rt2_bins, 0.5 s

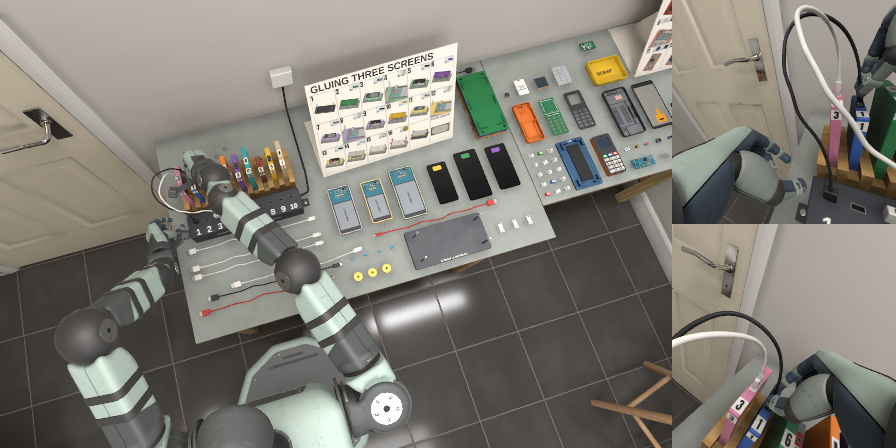R 707 89 176, 1 40 -92, 100 3 3, 1, tips 13 30 104, 13 49 105, 6 38 53, -8 36 47. L 611 165 105, 44 -44 -79, -70 -71 0, 14, tips 13 -21 105, 13 -58 105, 5 -37 62, -8 -34 55. Base. Camera 200 -135 1253, 25 -9 -96, -28 -96 2

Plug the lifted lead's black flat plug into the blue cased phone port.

0 129 128 129 128 128 128 255 128 128 128 128 128 128 128 128 128 128 128 128 128 128 128 128 128 128 212 128 128 128 128 128 128 128 128 128 128 128 128 128 128 128
